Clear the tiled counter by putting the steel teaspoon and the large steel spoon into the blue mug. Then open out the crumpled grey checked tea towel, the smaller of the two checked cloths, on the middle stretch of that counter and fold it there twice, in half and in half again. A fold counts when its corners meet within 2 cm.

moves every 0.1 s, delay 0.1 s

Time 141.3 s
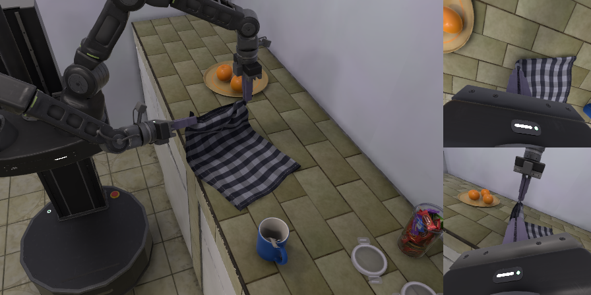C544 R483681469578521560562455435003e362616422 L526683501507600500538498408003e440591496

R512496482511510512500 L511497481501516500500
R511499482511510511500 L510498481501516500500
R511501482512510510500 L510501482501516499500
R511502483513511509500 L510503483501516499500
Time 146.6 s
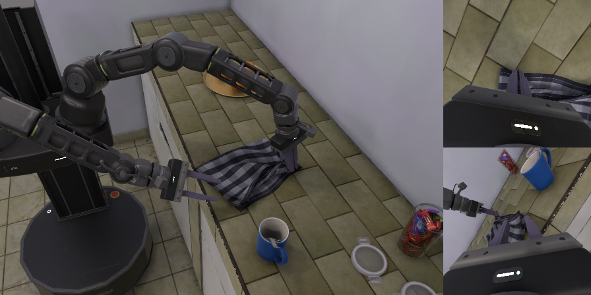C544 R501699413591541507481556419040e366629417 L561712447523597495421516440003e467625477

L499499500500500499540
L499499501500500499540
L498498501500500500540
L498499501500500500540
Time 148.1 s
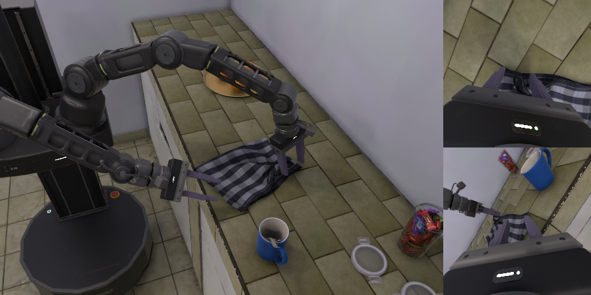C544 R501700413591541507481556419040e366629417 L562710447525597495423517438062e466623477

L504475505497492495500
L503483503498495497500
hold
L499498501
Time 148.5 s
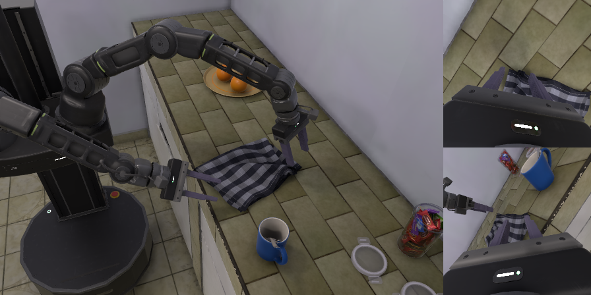C544 R501699413591541507481556419040e366629417 L564700449532595493431518430062e463617479

hold
hold
hold
L488500507502506504478
L478502515504511507500
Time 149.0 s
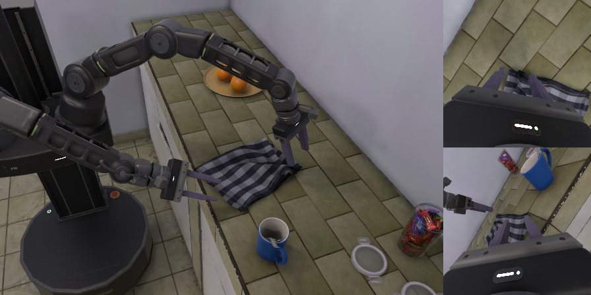C544 R501699413591541507481556419040e366629417 L564700449532595493431518430062e463617479

L474503518505513509500
L473503517505514509500
L475505516505513509500
L477509515505513510500
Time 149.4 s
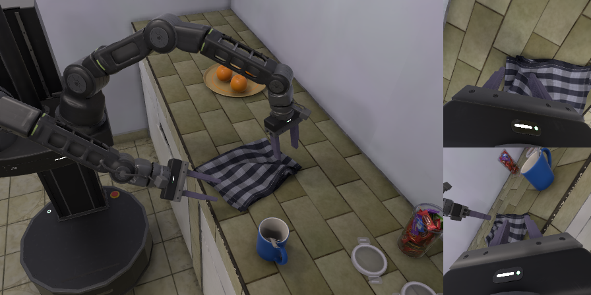C544 R501699413591541507481556419040e366629417 L554701456519598495417514445062e462614483

L479520514504511510500
L481529512503508510500
L486527508502504507500
L492521505501502504500
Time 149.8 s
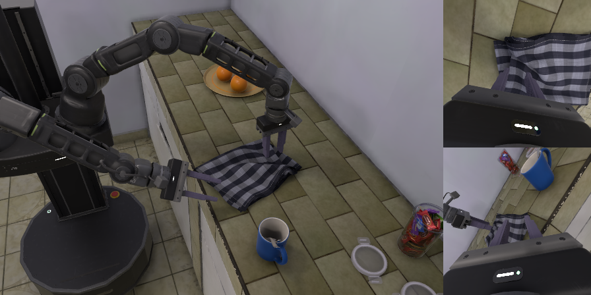C544 R501699413591541507481556419040e366629417 L546710461504600499408503461040e464617484

L496516502
L498513501
L499507500
hold
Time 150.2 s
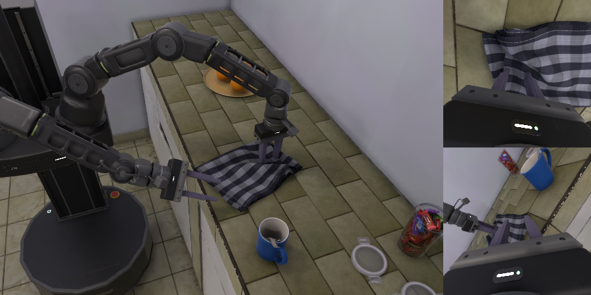C544 R501699413591541507481556419040e366629417 L544718463500600500407500462040e466621483

hold
L498498501500500500490
L498499501500500500490
L499499501500500500490
L499499500500500500490
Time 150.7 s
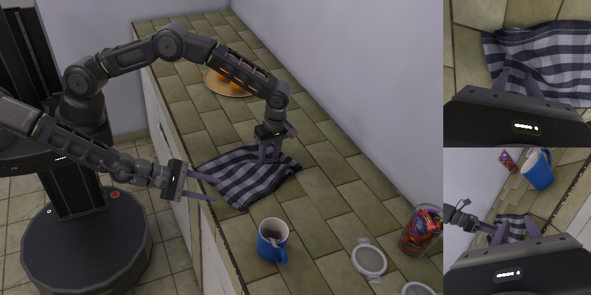C544 R501699413591541507481556419040e366629417 L544719463500600500407500462036e467622483

L499499500500500500490
L499498501500500500490
L498498501500500500490
L498499501500500499490
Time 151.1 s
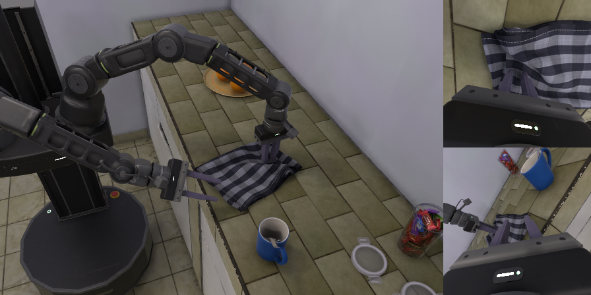C544 R501699413591541507481556419040e366629417 L544719463500600500407500462020e467622483

L499499500500500499490
L499498500500500500490
L499499500500500500492
L498499501499500500495
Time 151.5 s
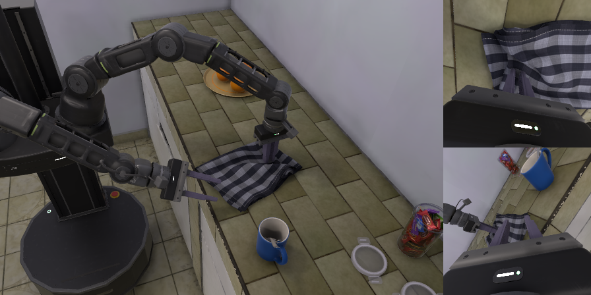C544 R501699413591541507481556419040e366629417 L544719462500600500407500462011e467622483

L498499501499500500495
L499499501500500500495
hold
hold
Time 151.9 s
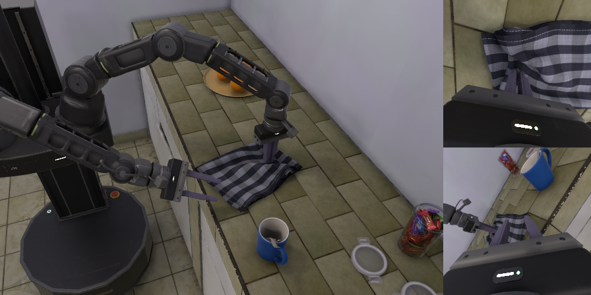C544 R501699413591541507481556419040e366629417 L544719463500600500407500462003e466622484

hold
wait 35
L495487506500498500500
L491476512500496500500
L489479520500492500500
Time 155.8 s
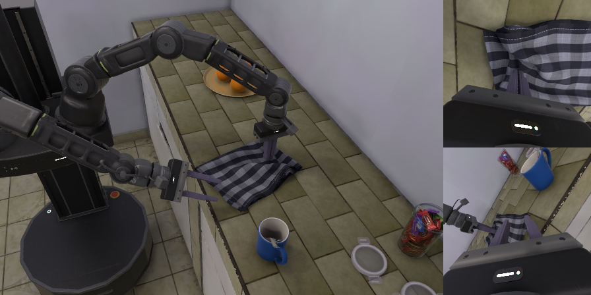C544 R501700413591541507481556419040e366629417 L543715464500600500408500460003e466620484

L487489526500488500500
L487495529500486500500
L488497527500488500500
L492498517500492500500
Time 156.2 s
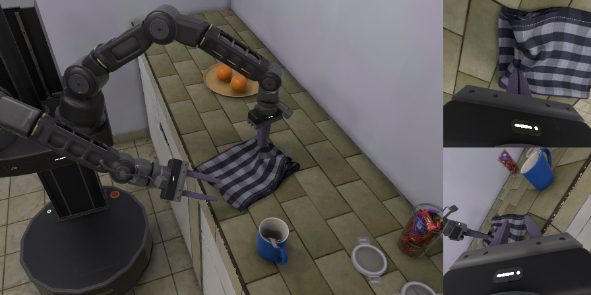C544 R501699413591541507481556419040e366629417 L538711475501600500417501445003e461611489

L496498507
hold
hold
hold
hold
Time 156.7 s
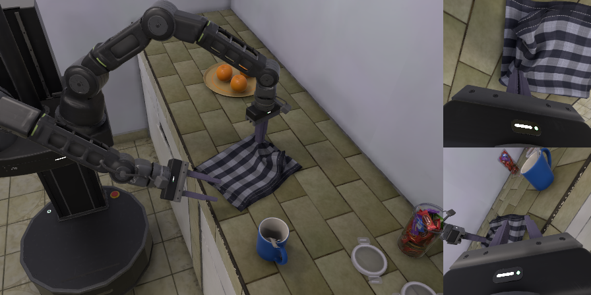C544 R501699413591541507481556419040e366629416 L537711478500600500419500441003e459609491

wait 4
L498505500500501500500
L497512499500502500500
L497515498500502500500
L497513499500502500538
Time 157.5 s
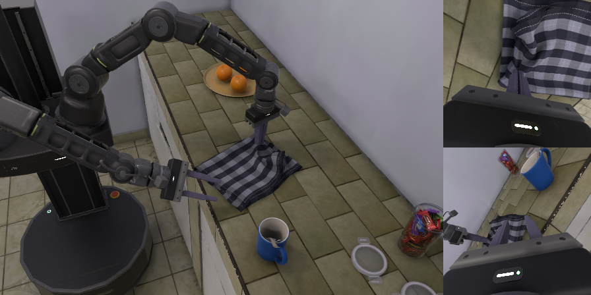C544 R501699413591541507481556419040e366629417 L537714478500600500418500442003e460610490

L497507500
L498502500
hold
hold
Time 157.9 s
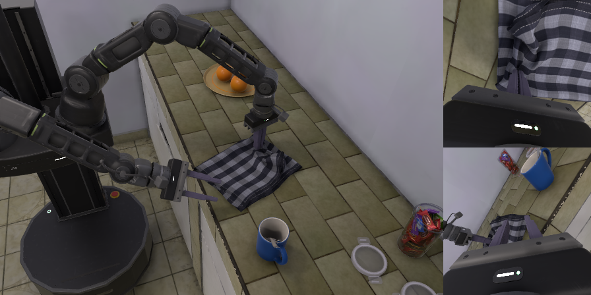C544 R501699413591541507481556419040e366629417 L536718478500600500417500444003e461612490

hold
hold
hold
hold
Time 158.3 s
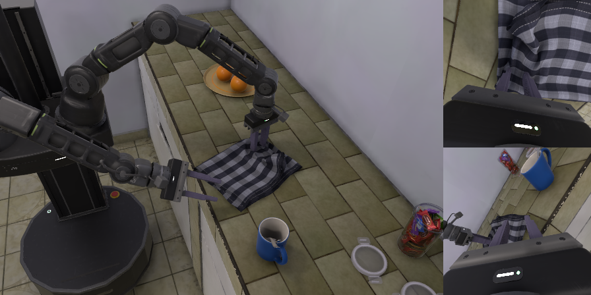C544 R501699413591541507481556419040e366629417 L536718477500600500417500444035e461612490

hold
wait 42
L499495500
L501480499500499500500
L504466497500497499500
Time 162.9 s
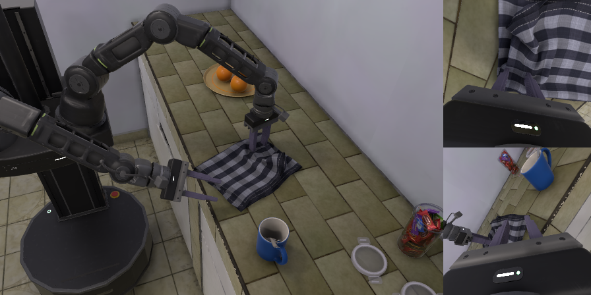C544 R501700413591541507481556419040e366629417 L536716477500600500418500443041e461611490

L511465491499495497500
L519473484498492496500
L527486479498490494500
L531495475497489492500
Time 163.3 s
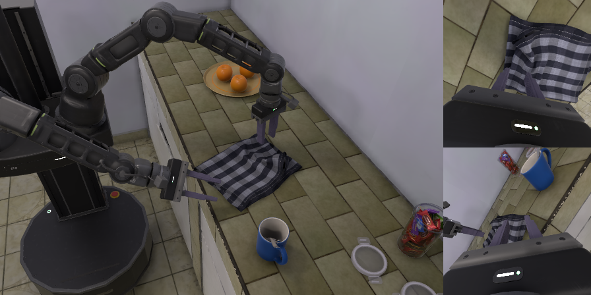C544 R501699413591541507481556419040e366629417 L543703472505600499423503436041e459610489

L533497474497488492500
L530497476497489492500
L518498485498493494500
L507498494
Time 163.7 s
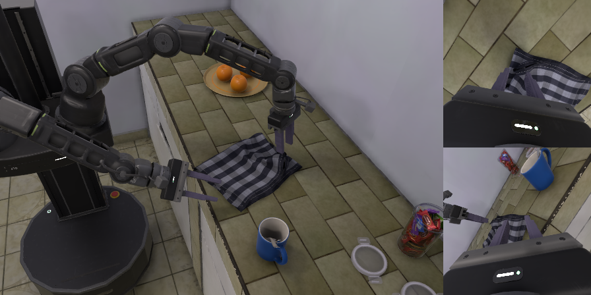C544 R501700413591541507481556419040e366629417 L557703461516599496436508424041e464617483

hold
hold
hold
L498499501500492501506
L497500501499484501500
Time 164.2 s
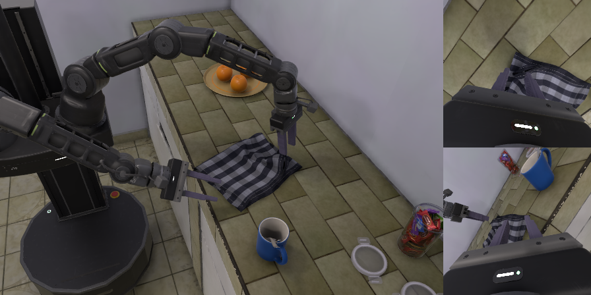C544 R501699413591541507481556419040e366629417 L558703460517598496436508423041e465618482

L497500501499482502500
L497499501499482502500
L497501501498482501500
L497501500498482501500
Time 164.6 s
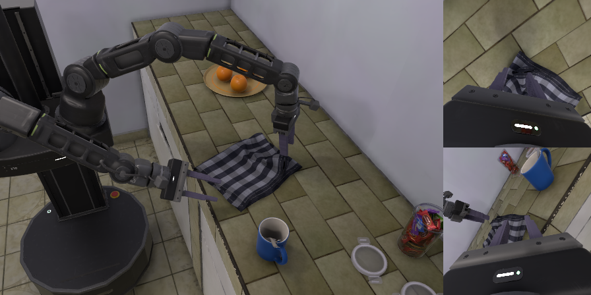C544 R501699413591541507481556419040e366629417 L557703461515599499458506409047e465620480

L497500501499482502500
L497500501499482502500
L497500501499482502500
L497500501499482502500
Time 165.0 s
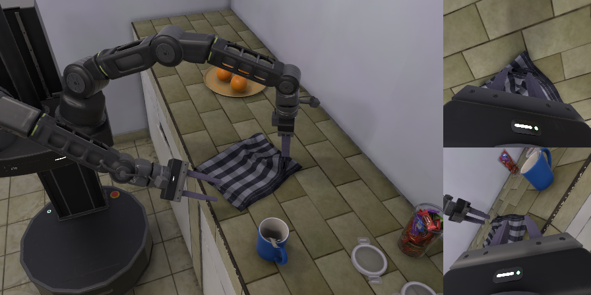C544 R501699413591541507481556419040e366629417 L557704461512599501485503401047e466622478

L497501501498482502500
L497501501498482501500
L497501501499482501500
L497502500499483502500
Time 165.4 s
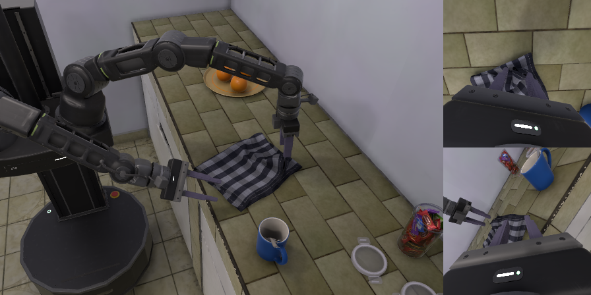C544 R501699413591541507481556419040e366629417 L556705461509600502513501401047e467625477

L497512501499488502500
L498522501499494500500
L498524501500498500500
L498521501
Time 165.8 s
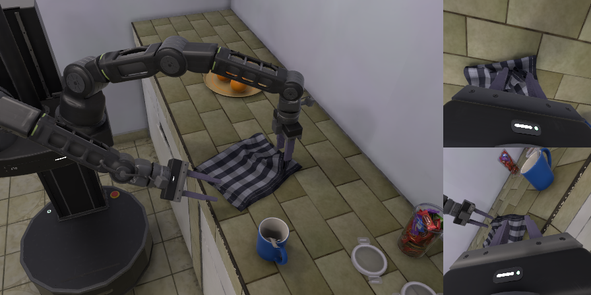C544 R501699413591541507481556419040e366629417 L556710461507600502531500405047e468629476

L499512500
L498503500
hold
L498499501500500499490
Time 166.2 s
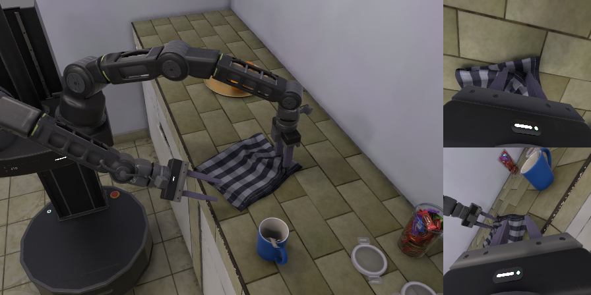C544 R501699413591541507481556419040e366629417 L556716461506600502531500405047e469631475

L498499501500500499490
L498499500500500500490
L499499500
hold
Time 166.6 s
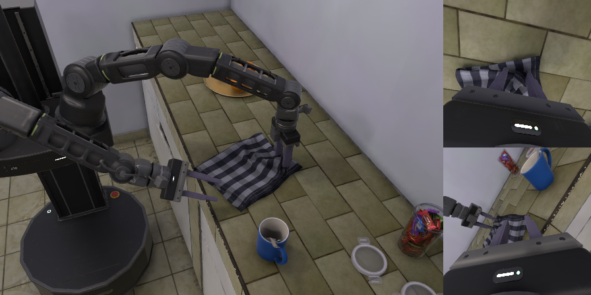C544 R501699413591541507481556419040e366629417 L556716461507600502531500405047e469630475

L498499501500500500490
L498499501500500500490
L498499501500500500490
L498499501500500500490
